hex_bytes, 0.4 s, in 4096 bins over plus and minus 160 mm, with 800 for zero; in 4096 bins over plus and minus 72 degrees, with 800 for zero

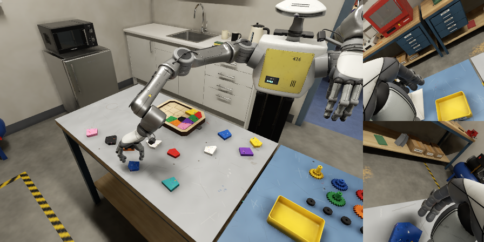R -216 647 625, -2 100 0, -100 -2 -2, 56, tips 13 15 134, 26 86 135, 7 87 135, -11 44 71. L 432 304 510, 0 100 0, 42 0 91, 104, tips 9 10 133, 25 -112 135, 7 -113 135, -11 -113 131. Base. Camera 1543, 0 58 81, 100 0 0

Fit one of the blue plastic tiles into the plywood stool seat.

8357EF9628008008007708008008008008008008008008008008008008017FD801800800800000800800800800800800800800800800800800800800800
